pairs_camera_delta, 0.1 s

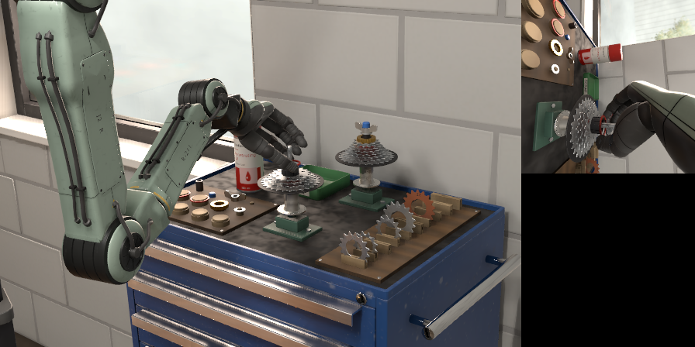R 56 -29 1633, 74 60 30, -1 -43 90, 36, tips 19 28 149, 27 84 150, 5 81 149, -16 77 145. Base. Camera 656, -5 -94 -33

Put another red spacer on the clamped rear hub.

position x=+1 y=+1 z=+1 grip=-15 thumb thumb_x=+1 thumb_y=+4 thumb_z=-1 index index_x=+0 index_y=-4 index_z=-1 middle middle_x=+0 middle_y=+0 middle_z=-1 ring ring_x=+0 ring_y=+0 ring_z=+0
